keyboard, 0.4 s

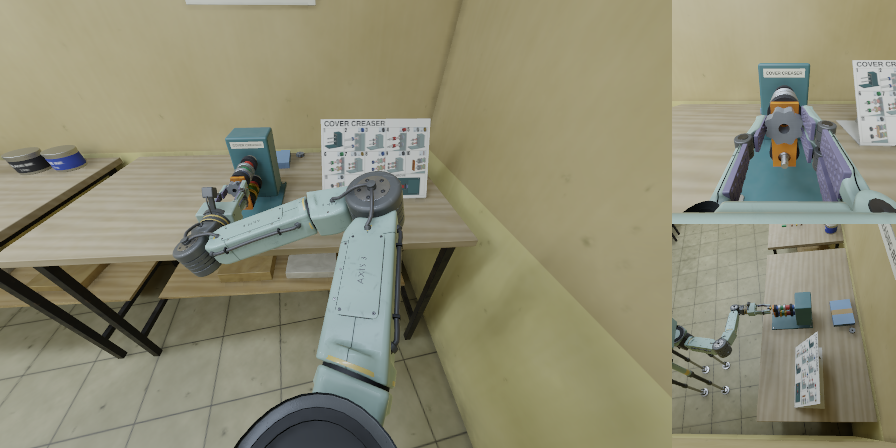R -289 339 551, -6 0 100, 100 1 6, 42. Base. Head -12 40. Camera 509, 0 64 76, 100 0 0

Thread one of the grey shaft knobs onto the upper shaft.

> f1 w7 x13
